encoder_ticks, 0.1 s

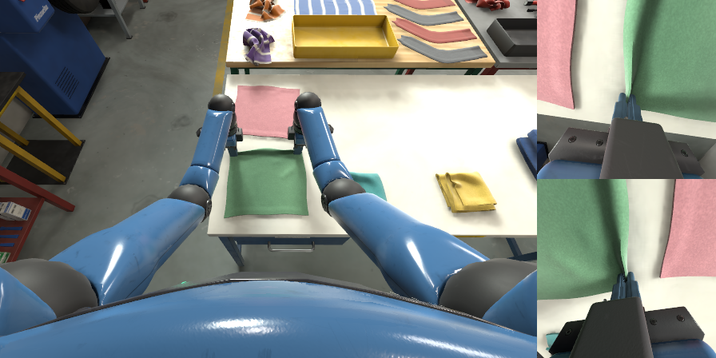R joints -10 36 57 2 -95 -81, 624 -109 816, -3 3 -100, 100 3 -3, 5. L joints -8 33 62 2 -96 -80, 616 131 815, -3 -3 -100, -100 -3 3, 5. Torso joints 666. Base. Head 0 62. Camera 93 0 1574, 47 0 -88, 0 -100 0
1933,2454,2701,2074,971,1122,5,1956,2426,2749,2072,951,1140,5,666,0,0,2048,2048,2751

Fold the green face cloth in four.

1933,2455,2706,2074,967,1122,3,1958,2425,2751,2075,951,1138,0,666,0,0,2048,2048,2751
